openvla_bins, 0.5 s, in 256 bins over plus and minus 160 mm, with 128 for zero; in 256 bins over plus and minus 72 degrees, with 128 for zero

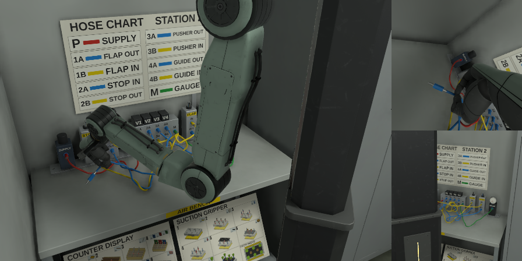R -317 119 1157, 21 74 64, -75 -29 59, 0, tips 21 46 129, 25 63 131, 8 54 76, -13 51 68. Base. Camera 733, 0 -89 -46

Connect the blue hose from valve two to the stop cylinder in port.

120 184 112 111 121 143 1 128 128 128 128 128 128 128 128 128 128 128 128 128 128 128
